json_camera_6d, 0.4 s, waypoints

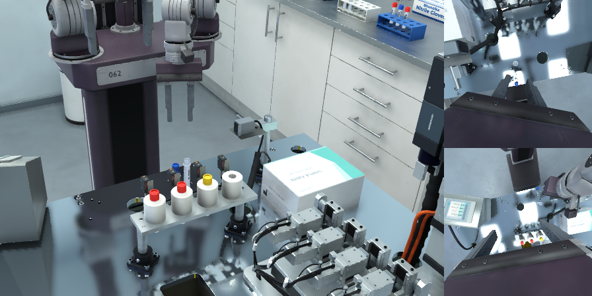R -213 -220 1127, -3 85 52, 87 -23 44, 110. L -107 -82 1356, -1 92 39, -99 3 -10, 40. Camera 840, 3 -85 -52
{"right": {"position": [-0.213, -0.220, 1.127], "rotation": [-0.494, -0.467, 0.733, 0.869, -0.232, 0.438], "gripper": 0.110}, "left": {"position": [-0.107, -0.082, 1.356], "rotation": [0.106, 0.390, -0.914, -0.994, 0.030, -0.102], "gripper": 0.040}}

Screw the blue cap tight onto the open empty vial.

{"right": {"position": [-0.213, -0.220, 1.127], "rotation": [-0.494, -0.466, 0.734, 0.868, -0.231, 0.439], "gripper": 0.110}, "left": {"position": [-0.130, 0.017, 1.485], "rotation": [0.030, 0.519, -0.854, -0.999, -0.014, -0.044], "gripper": 0.040}}
